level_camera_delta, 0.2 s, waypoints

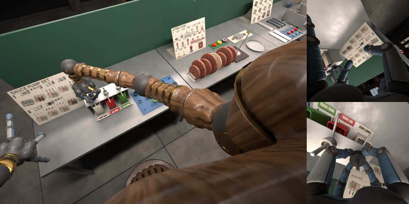R -436 781 512, 0 100 -1, -97 -1 -23, 45, tips 0 -31 179, 30 0 179, 1 33 179, -34 1 178. L -637 691 193, -38 66 65, -86 0 -50, 57, tips 0 39 179, 146 0 158, 0 -38 179, -145 0 158. Base. Camera 1773, 0 86 52, 100 0 0

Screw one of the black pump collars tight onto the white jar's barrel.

R501500503501549499485t500511496i484502493m498483493r513498494 L500500500500500500501t500500500i500500500m500500500r499500500 B500500500
